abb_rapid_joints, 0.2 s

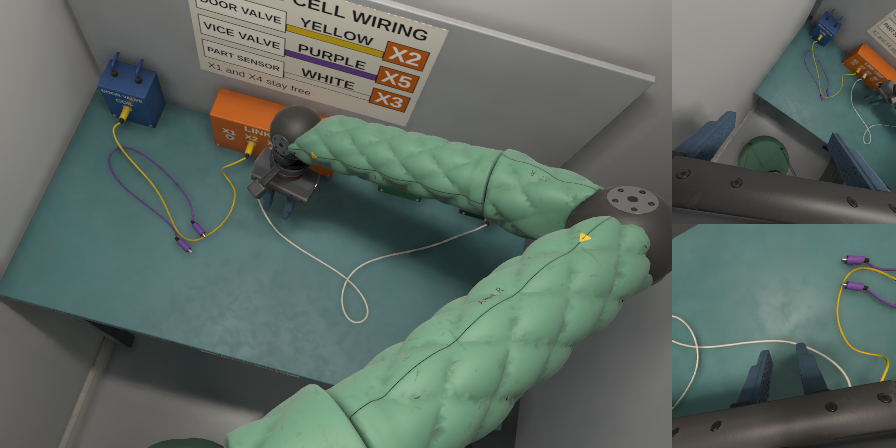R joints 14 85 -47 113 -91 65 77, 481 -549 121, -16 23 -96, 82 58 0, 30. L joints 170 -5 -146 145 30 -2 -16, 466 -29 528, 36 -24 -90, -36 -93 11, 110. Torso joints 935. Camera 132 -349 1106, 25 -27 -93, -49 -87 12
T_ROB_R: MoveAbsJ [14.2,85.1,-46.9,112.8,-91.4,64.6,76.9], vmax, fine, tool0;
T_ROB_R: g_MoveTo 29.6;
T_ROB_L: MoveAbsJ [170.0,-5.2,-146.0,144.7,30.4,-2.2,-16.3], vmax, fine, tool0;
T_ROB_L: g_MoveTo 110.0;
Set_torso [934.8];

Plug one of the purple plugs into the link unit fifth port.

T_ROB_R: MoveAbsJ [19.3,80.0,-48.8,113.2,-96.6,72.4,68.9], vmax, fine, tool0;
T_ROB_L: MoveAbsJ [170.0,-5.2,-146.0,144.7,30.4,-2.3,-16.3], vmax, fine, tool0;
